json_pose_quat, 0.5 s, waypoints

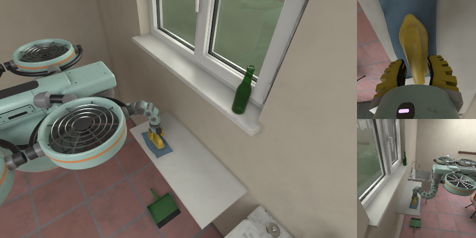R 503 3 948, -1 0 -100, 100 -7 -1, 45. Camera 113 -753 1961, 42 56 -71, 81 -59 2
{"arm": {"position": [0.503, 0.003, 0.948], "rotation": [0.002, -0.732, -0.682, 0.002], "gripper": 0.045}}

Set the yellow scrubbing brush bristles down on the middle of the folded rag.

{"arm": {"rotation": [0.002, -0.732, -0.682, 0.003], "gripper": 0.058}}
